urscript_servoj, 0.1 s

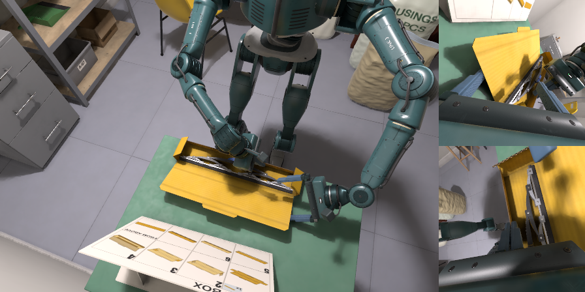R joints 59 6 -66 62 84 -78 -41, 485 75 29, -22 50 -84, 97 1 -24, 1. L joints 87 34 -134 54 -165 -55 105, 594 179 56, 17 -85 -50, -68 -47 57, 110. Torso joints 384. Base. Camera 906 110 871, -45 -20 -87, -34 94 -4
servoj([1.0322, 0.1104, -1.1530, 1.0896, 1.4678, -1.3548, -0.7120]) # right
rq_move(253) # right
servoj([1.5269, 0.5860, -2.3429, 0.9483, -2.8804, -0.9614, 1.8253]) # left
rq_move(1) # left
set_torso([0.384])
set_base([0.000, 0.000, 0.0000])

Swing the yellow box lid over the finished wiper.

servoj([1.0288, 0.1102, -1.1543, 1.0853, 1.4654, -1.3506, -0.7138]) # right
rq_move(255) # right
servoj([1.5427, 0.5997, -2.3529, 0.9821, -2.8802, -0.9553, 1.8065]) # left
